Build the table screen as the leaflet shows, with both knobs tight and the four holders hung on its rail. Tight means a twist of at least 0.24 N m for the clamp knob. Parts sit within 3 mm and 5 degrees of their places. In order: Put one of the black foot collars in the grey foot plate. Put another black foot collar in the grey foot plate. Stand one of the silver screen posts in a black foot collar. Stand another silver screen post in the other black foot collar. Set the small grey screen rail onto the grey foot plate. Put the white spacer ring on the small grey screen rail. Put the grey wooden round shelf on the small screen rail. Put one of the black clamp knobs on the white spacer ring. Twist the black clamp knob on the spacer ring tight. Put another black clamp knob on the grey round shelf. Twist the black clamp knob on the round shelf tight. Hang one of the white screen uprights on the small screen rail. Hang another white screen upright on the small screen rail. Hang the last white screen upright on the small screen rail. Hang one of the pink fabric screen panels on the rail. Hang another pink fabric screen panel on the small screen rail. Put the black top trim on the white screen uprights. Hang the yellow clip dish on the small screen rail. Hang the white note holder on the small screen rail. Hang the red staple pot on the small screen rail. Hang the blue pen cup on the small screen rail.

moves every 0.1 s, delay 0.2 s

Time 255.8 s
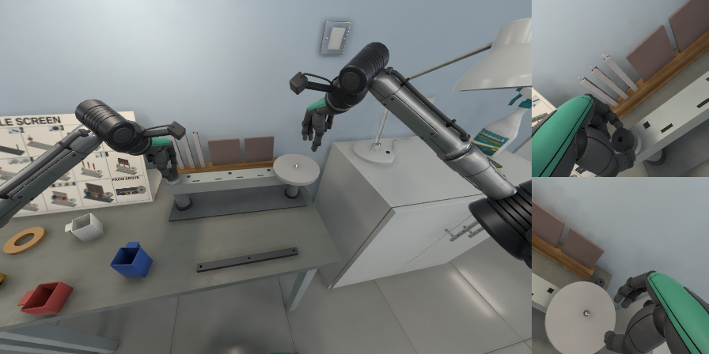C541 R534565363500600500488500599042t515518624i524576625m506576625r490540566l479539560e598553291 L435585350500600500511500401020t516476624i515426625m507455569r490459562l478459557e393565259 E492530

Lt496490498i503513498
Lt495489498i504513497
Lt494488498i505514497
Lt494486498i506514497
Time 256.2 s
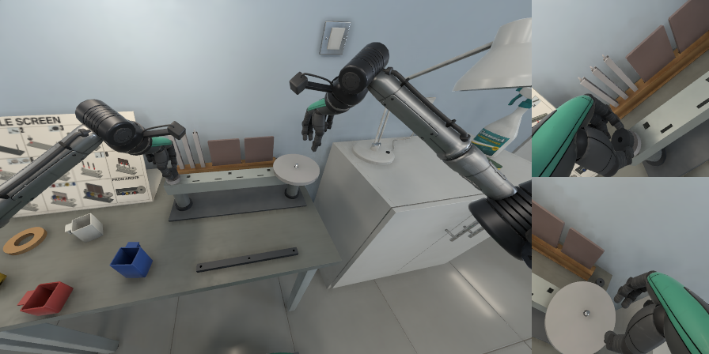C541 R534565363500600500488500599042t515518624i524576625m506576625r490540566l479539560e598553291 L435585350500600500511500401014t516472624i515429626m507455569r490459562l478459557e393565259 E492530

Lt494485498i505515497
Lt496484498i504515497
Lt498484498i501514497
Lt494496499i504501500
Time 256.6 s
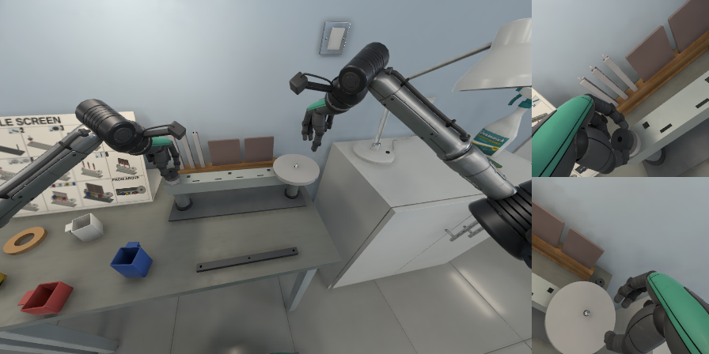C541 R534565363499600500488500599042t515518624i524576625m506576625r490540566l479539560e598553291 L435585350500600500511500401011t506470625i525433626m507455569r490459562l478459557e393565259 E492530

Lt495498499i505498500
Lt494500499i505496500
Lt498502500i502495500
L500500500t506506500i495492500
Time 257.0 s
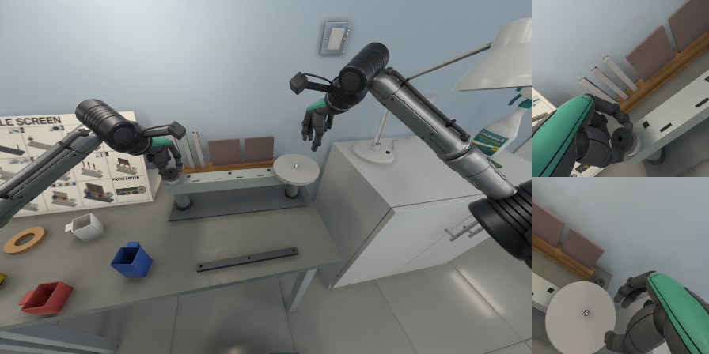C541 R534565363500600500488500599042t515518624i524576625m506576625r490540566l479539560e598553291 L435585350500600500511500401007t498468624i531437625m507455569r490459562l478459557e393565259 E492530

Lt515509500i486491500
Lt519508500i482493500
Lt515503499i487498500
Lt507496499i494505500
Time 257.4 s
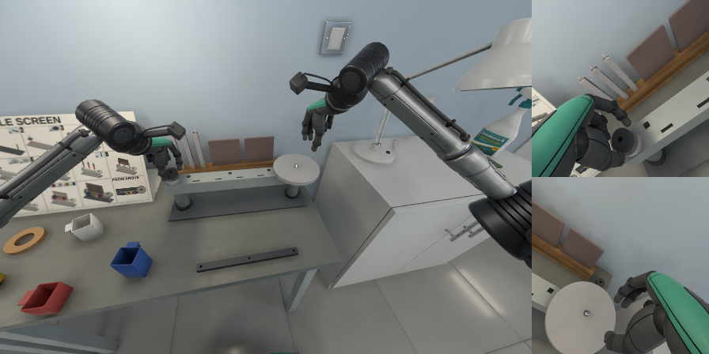C542 R534561362500600500488500599042t515518624i524576625m506576625r490540566l479539560e598549290 L435581350500600500511500401016t503473625i527428625m507455569r490459562l478459557e393561258 E492530

Lt502489498i499512499
Lt500486498i501515498
Lt497489498i502514497
Li503513497
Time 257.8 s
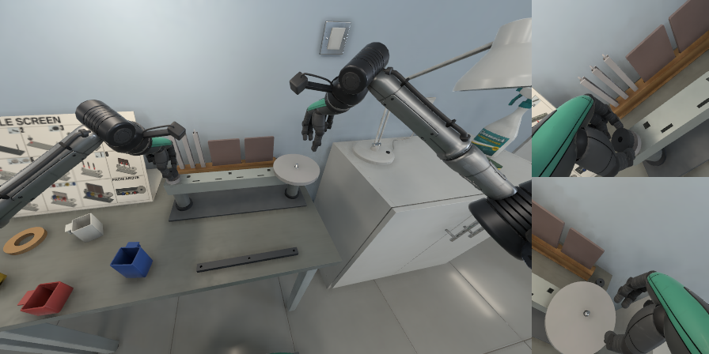C542 R534561362500600500488500599042t515518624i524576625m506576625r490540566l479539560e598549290 L435581350500600500511500401018t517474624i514427626m507455569r490459562l478459557e393561258 E492530

Lt495489498i504513497
Lt494489498i505514497
Lt494487498i506514497
Lt494486498i506515497
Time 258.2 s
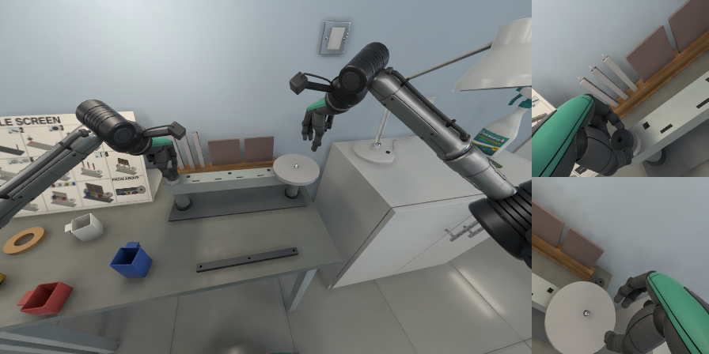C542 R534561362499600500488500599042t515518624i524576625m506576625r490540566l479539560e598549290 L436581350500600500511500401014t514472624i517429626m507456569r490459562l478459557e393561258 E492530

Lt495484498i505515497
Lt496484498i502514497
Lt499484497i500512497
Lt494497499i504499500
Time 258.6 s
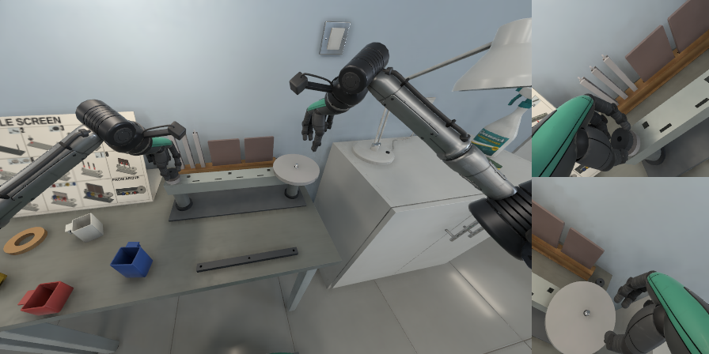C541 R534565363499600500488500599042t515518624i524576625m506576625r490540566l479539560e598553291 L435585350500600500511500401008t504470625i528437625m507455569r490459562l478459557e393565259 E492530

Lt493500499i505495500
Lt495501499i504494500
Lt502505500i498492501
Lt512508500i490491500
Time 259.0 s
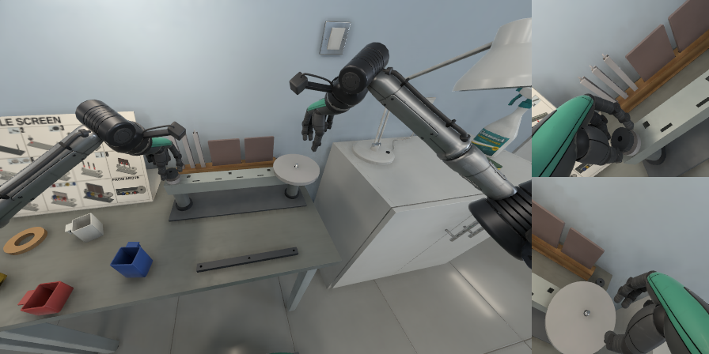C541 R534565363500600500488500599042t515518624i524576625m506576625r490540566l479539560e598553291 L435585350500600500511500401007t496468624i533436625m507455569r490459562l478459557e393565259 E492530

Lt518509500i483492500
Lt517506500i484495500
Lt510499499i491502500
Lt504491498i498510499
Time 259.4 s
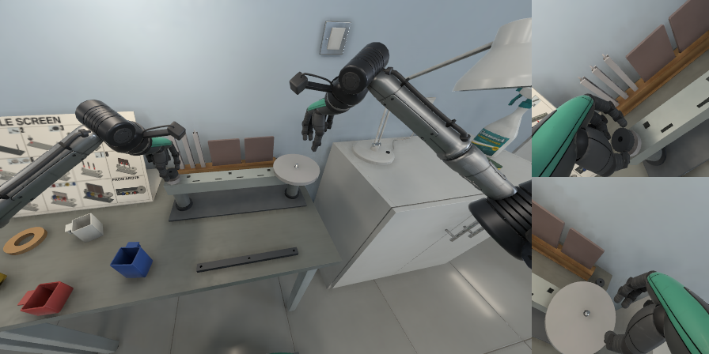C541 R534565363500600500488500599042t515518624i524576625m506576625r490540566l479539560e598553291 L435585350500600500511500401020t510476625i520426625m507455569r490459562l478459557e393565259 E492530

Lt501486497i501514498
Lt498488498i502514498
Lt497490498
Lt496490498i503514497
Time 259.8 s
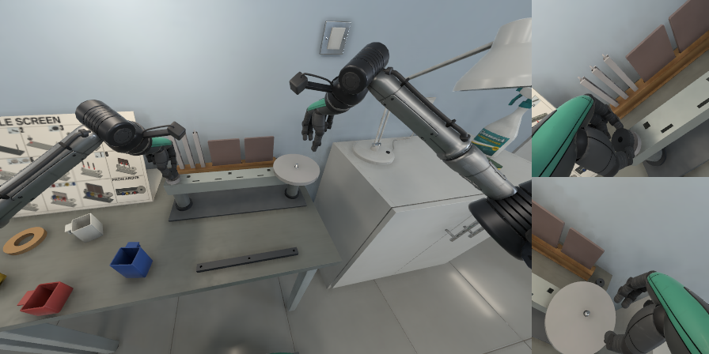C542 R534561362500600500488500599042t515518624i524576625m506576625r490540566l479539560e598549290 L435581350500600500511500401015t516472624i514428626m507456569r490459562l478459557e393561258 E492530

Lt495489498i505514497
Lt494488498i506514497
Lt493486498i506514497
Lt494485498i505514497
Lt496484498i503514497
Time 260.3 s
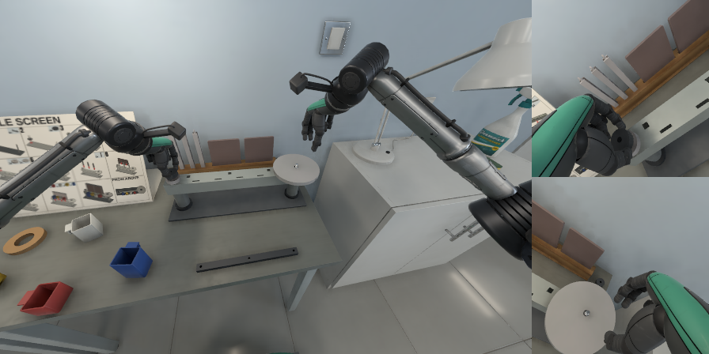C541 R534565363499600500488500599042t515518624i524576625m506576625r490540566l479539560e598553291 L435585350500600500511500401013t512471624i520431626m507455569r490459562l478459557e393565259 E492530

Lt498484498i501513497
Lt494496499i504501500
Lt493499499i505497501
Lt493500499i505495501
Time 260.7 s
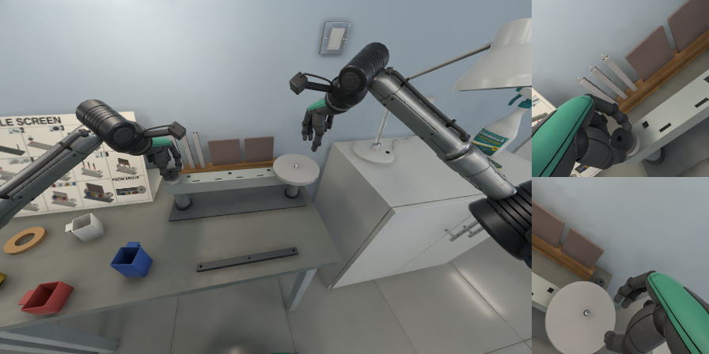C541 R534565363499600500488500599042t515518624i524576625m506576625r490540566l479539560e598553291 L436585350500600500511500401007t502469625i529438625m507455569r490459562l478459557e393565259 E492530

Lt499503499i501494500
Lt508507500i493491500
Lt517509500i485491500
Lt519507500i482493500
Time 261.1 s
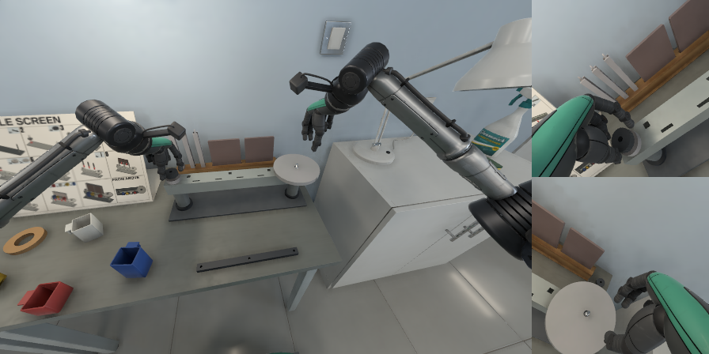C542 R534561362500600500488500599042t515518624i524576625m506576625r490540566l479539560e598549290 L435581350500600500511500401008t495469624i534435626m507455569r490459562l478459557e393561258 E492530

Lt513502499i488499499
Lt506494499i495507499
Lt502488498i501513498
Lt501486498i502515498
